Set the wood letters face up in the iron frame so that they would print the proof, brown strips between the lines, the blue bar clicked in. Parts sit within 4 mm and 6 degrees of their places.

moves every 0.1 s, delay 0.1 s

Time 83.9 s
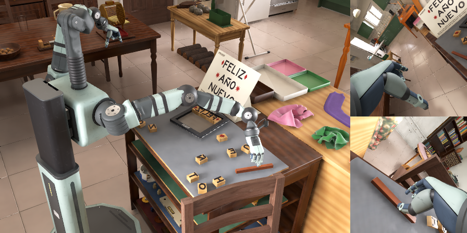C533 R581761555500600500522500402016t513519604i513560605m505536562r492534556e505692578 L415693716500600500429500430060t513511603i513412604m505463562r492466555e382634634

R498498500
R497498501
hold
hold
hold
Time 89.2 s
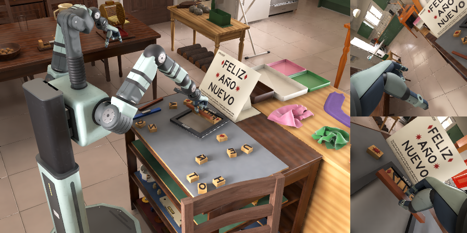C533 R526755648500600500573500568004t514526604i514549606m506537553r492536547e473656595 L415693716500600500429500430060t513511603i513412604m505463562r492466555e382633634

R500510500
R501508499501500500500
R501504498
hold
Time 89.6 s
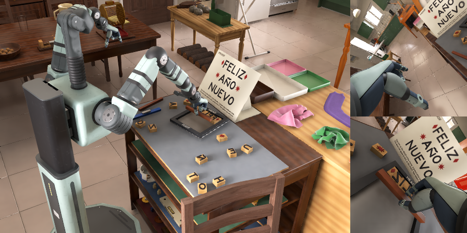C533 R526759649500600500572500569004t514526604i514549606m506537553r492536547e475659597 L415693716500600500429500430060t513511603i513412604m505463562r492466555e382633634

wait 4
R500500499
hold
hold
R500499499
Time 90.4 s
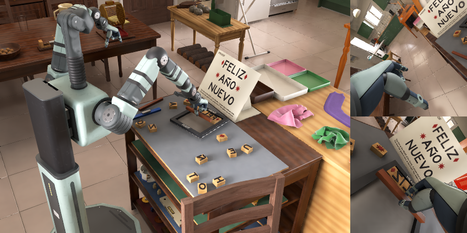C533 R527760649500600500572500569004t514526604i514549606m506537553r492536547e476659596 L415693716500600500429500430060t513511603i513412604m505463562r492466555e382633634

hold
R500500499
R502505498502499501500
R504510497505499502500
R504512496505499502500
R503510497
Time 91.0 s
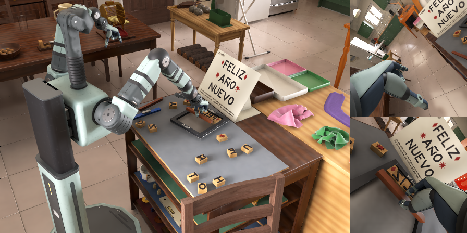C533 R528762649498600503571499570004t514526604i514549606m506537553r492536547e479661595 L415693716500600500429500430060t513511603i513412604m505463562r492466555e382633634

R502506497
R502502497
R501503497499500499500
R500505498498500497500
